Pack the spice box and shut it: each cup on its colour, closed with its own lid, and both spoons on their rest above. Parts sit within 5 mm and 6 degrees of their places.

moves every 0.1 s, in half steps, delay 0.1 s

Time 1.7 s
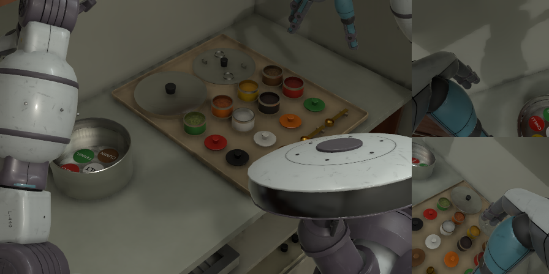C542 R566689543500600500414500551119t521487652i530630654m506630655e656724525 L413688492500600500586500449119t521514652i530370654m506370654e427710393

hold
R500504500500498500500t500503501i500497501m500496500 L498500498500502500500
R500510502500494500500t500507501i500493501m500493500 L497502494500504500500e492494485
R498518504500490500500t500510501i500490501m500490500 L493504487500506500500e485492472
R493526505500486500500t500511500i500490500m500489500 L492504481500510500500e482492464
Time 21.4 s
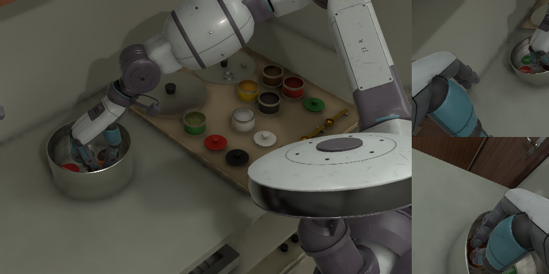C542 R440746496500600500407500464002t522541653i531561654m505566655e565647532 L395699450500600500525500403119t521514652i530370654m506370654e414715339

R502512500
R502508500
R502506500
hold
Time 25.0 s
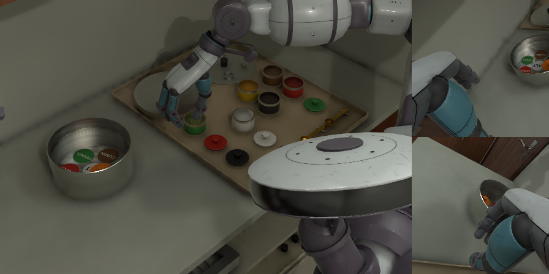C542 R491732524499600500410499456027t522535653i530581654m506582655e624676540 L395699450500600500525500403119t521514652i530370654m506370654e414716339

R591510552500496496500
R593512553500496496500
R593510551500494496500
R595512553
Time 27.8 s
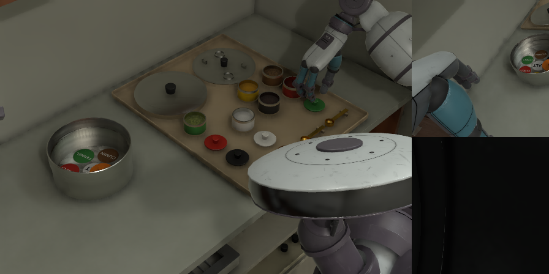C542 R573750571500600500417500444027t522535653i530581654m506582655e660741516 L395699450500600500525500403119t521514652i530370654m506370654e414716339

R502524500
R502524500
R500518500
R500512500
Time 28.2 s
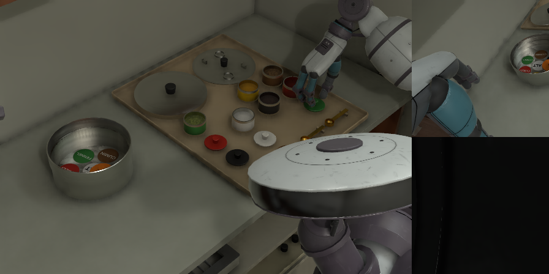C542 R574755571501600500417500444027t522535653i530581654m506582655e661742515 L395699450500600500525500403119t521514652i530370654m506370654e414716339

R500510500
hold
hold
R500500500
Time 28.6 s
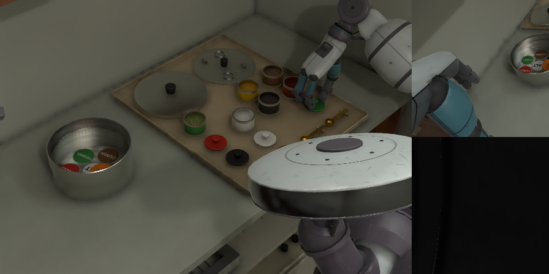C542 R574756571500600500417500444027t522535653i530581654m506582655e661743514 L395699450500600500525500403119t521514652i530370654m506370654e414716339

hold
hold
Rt500504500i500497500m500496500
Rt500505500i500496500m500494500
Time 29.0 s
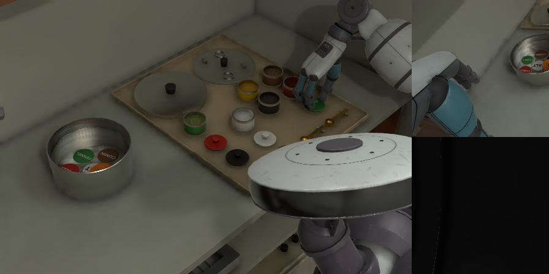C542 R574756571500600500417500444027t522535653i530581654m506582655e661743514 L395699450500600500525500403119t521514652i530370654m506370654e414716339

Rt500505500i500496500
Rt500505500i500495500m500494500
Rt500505500i500495500m500494500
Rt500505500i500495500m500494500
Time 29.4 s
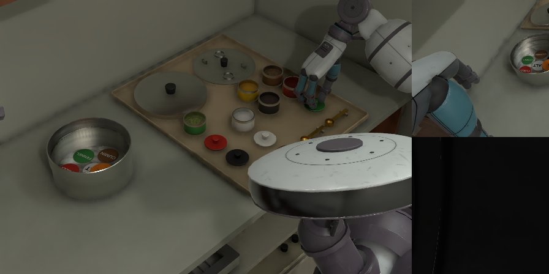C542 R574756571500600500417500444016t522540653i530577655m506576655e661743514 L395699450500600500525500403119t521514652i530370654m506370654e414716339

Rt500505500i500495500m500494500
Rt499500499i500495500m500499499
Ri500495500
Ri500495500
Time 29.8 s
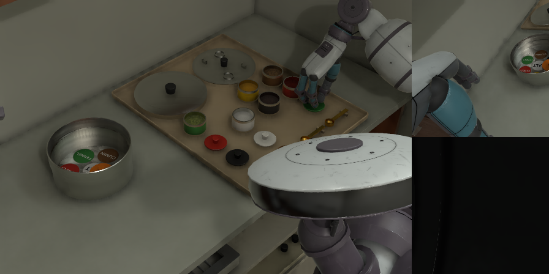C542 R574756571500600500417500444008t522543654i530570655m505571656e661743514 L395699450500600500525500403119t521514652i530370654m506370654e414716339

Rt500503499i500499499m500498499
Rt501508498i500498498m500496499
Rt501511498i500497498
hold
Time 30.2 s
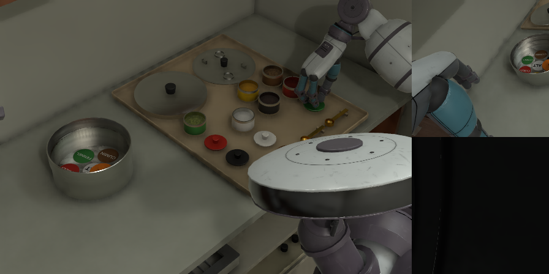C542 R574756571500600500417500444006t522543653i530568654m505571655e661743514 L395699450500600500525500403119t521514652i530370654m506370654e414716339

Rm501496498
Ri499496499
Rm501495498
hold
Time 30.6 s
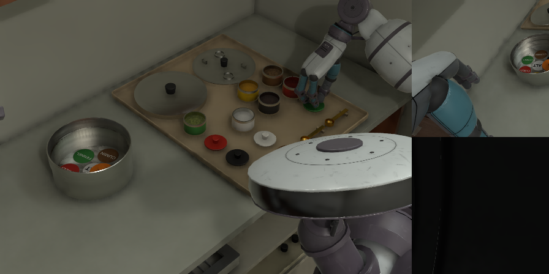C542 R574756571500600500417500444005t522544653i530568654m506571655e661743514 L395699450500600500525500403119t521514652i530370654m506370654e414716339

hold
R500494500
R500488500
R500476498
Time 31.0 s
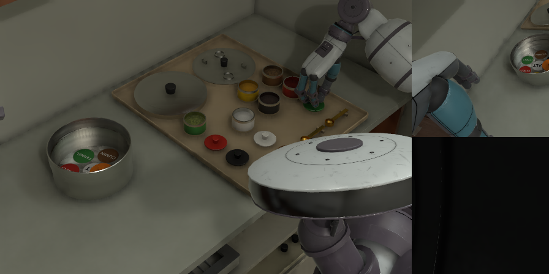C542 R574756571500600500417500444005t522544653i530568654m506571655e661743514 L395699450500600500525500403119t521514652i530370654m506370654e414716339

R500466498
R498454498
R492448497
R473450493500498500500
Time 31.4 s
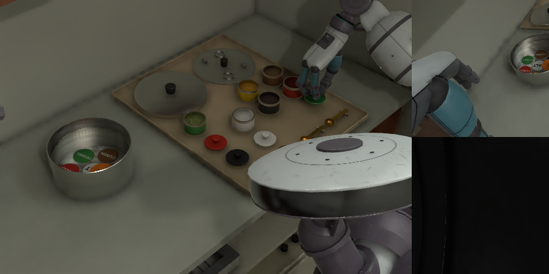C542 R573748571500600500417500444005t522544653i530568654m506571655e660741516 L395699450500600500525500403119t521514652i530370654m506370654e414716339

R449462488
R428480480500498500500e485460526
R414496474
R409504472t500509497i500495498
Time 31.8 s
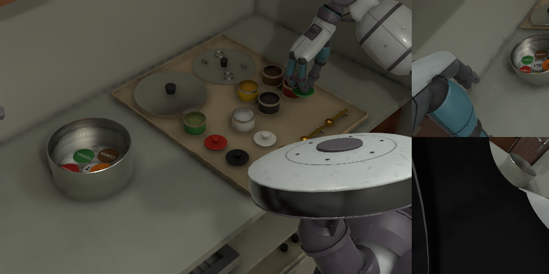C542 R562742568501600500418501443005t522544653i530568654m506571655e657735521 L395699450500600499525500403119t521514652i530370654m506370654e414716339

R407506471500498502500t500511497i500494498
R407502471m500494498
R405498471500498502500
R405498469
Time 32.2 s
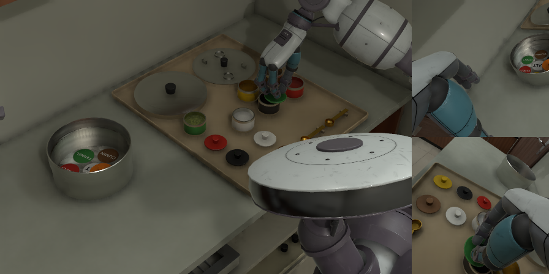C542 R544742562501600500419501442004t522545653i530567654m506571655e653725527 L395699450500600499525500403119t521514652i530370654m506370654e414716339

R407502467500498502500
R409504470
R409502472
R408502474500498504500
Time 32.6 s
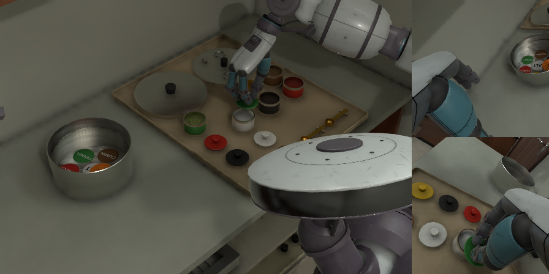C542 R525742556502600500419501441004t522545653i530567654m505571655e645710534 L395699450500600499525500403119t521514652i530370654m506370654e414716339

R411502472
R414500474e443426522
R422500477502498502500
R434502480
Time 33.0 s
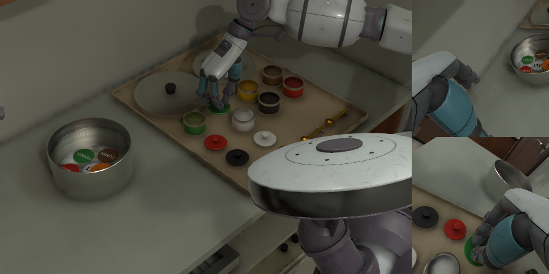C542 R507742550501600500420501440004t522545653i530567654m505571655e634692539 L395699450500600499525500403119t521514652i530370654m506370654e414716339

R443500484
R453502487
R461504490
R476508495
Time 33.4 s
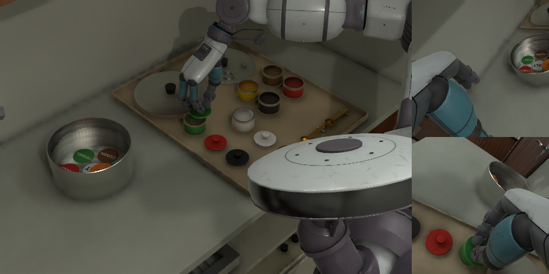C542 R496742547501600500420501439004t522545653i530567654m505571655e624682541 L395699450500600499525500403119t521514652i530370654m506370654e414716339

R490512497
R498510500
hold
hold
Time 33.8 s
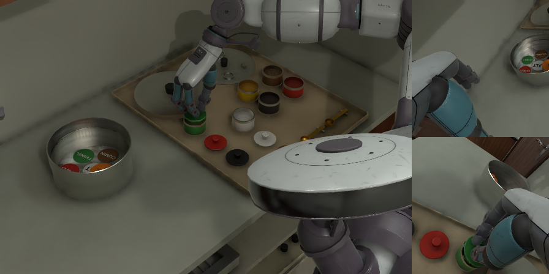C542 R494744546501600500420501440004t522545653i530567654m505571655e621681542 L395699450500600499525500403119t521514652i530370654m506370654e414716339

hold
R500504500
R500508500
R500510500
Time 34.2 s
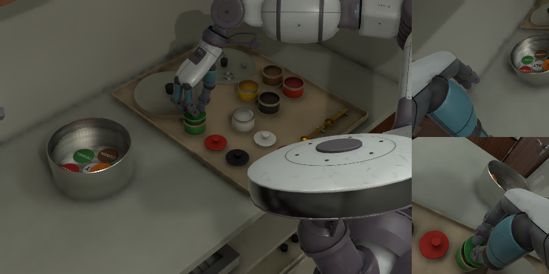C542 R494745546500600500420500440004t522545653i530567654m505571655e621681542 L395699450500600500525500403119t521514652i530370654m506370654e414716339

R500508500
R500506500
R500508500
R500508500t499510496m501494497
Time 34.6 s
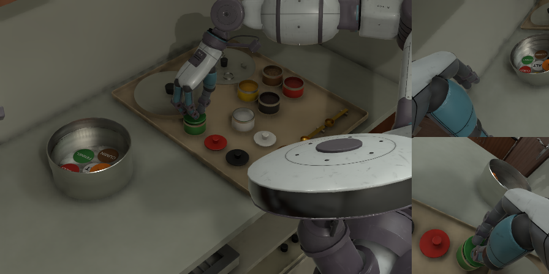C542 R494746546500600500420500440004t522545653i530567654m505571655e621681542 L395699450500600500525500403119t521514652i530370654m506370654e414716339

R500508500
R500508500
R500508500
R500510500
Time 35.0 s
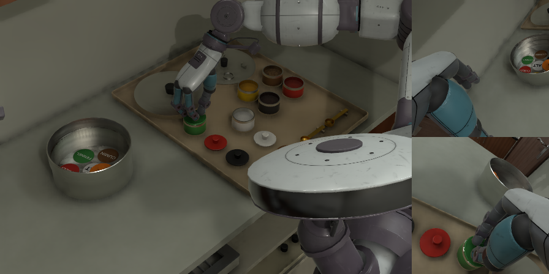C542 R494747546500600500420500440004t522544653i530567654m506570655e621681542 L395699450500600500525500403119t521514652i530370654m506370654e414716339

R500512500
R500514500
R500516500
hold
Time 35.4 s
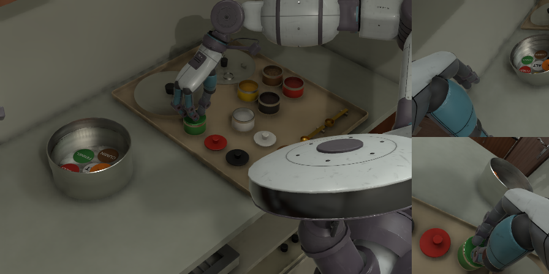C542 R494748546500600501420500440004t522544653i530566654m506570654e621681542 L395699450500600500525500403119t521514652i530370654m506370654e414716339

hold
hold
R502510502
R502506502
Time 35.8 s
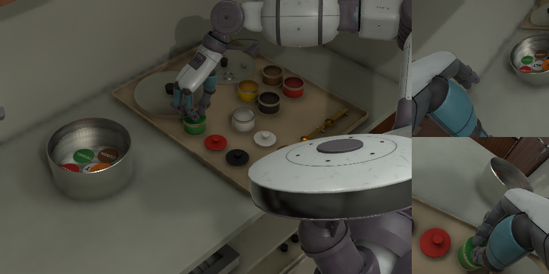C542 R494748546500600501420500440004t522544653i530566654m506570654e621681542 L395699450500600500525500403119t521514652i530370654m506370654e414716339

R500502500
R500500500
R500496500
R500490500
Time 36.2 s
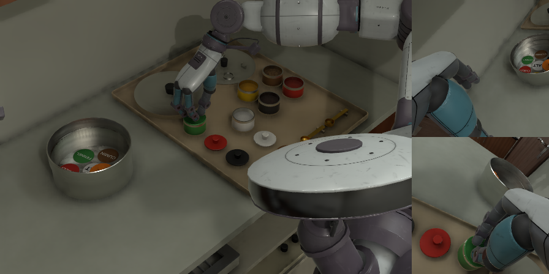C542 R494748546500600500420500440004t522544653i530566654m506570655e621681542 L395699450500600500525500403119t521514652i530370654m506370654e414716339

R500484500
R500482498
R500488498
R500494500
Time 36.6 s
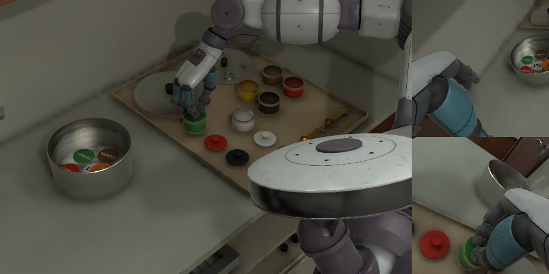C542 R494745546500600500420500440004t522544653i530566654m506571655e621681542 L395699450500600500525500403119t521514652i530370654m506370654e414716339

hold
hold
hold
R500492500
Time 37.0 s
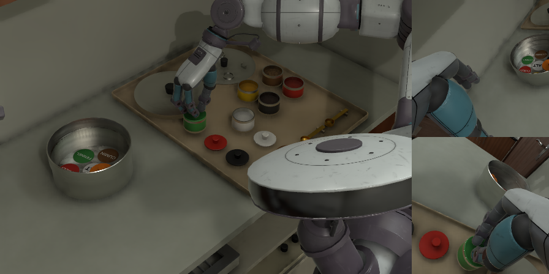C542 R494745546500600500420500440004t522544653i530566654m506571655e621681542 L395699450500600500525500403119t521514652i530370654m506370654e414716339

R500484500
R498474500
R496468500
R494456499
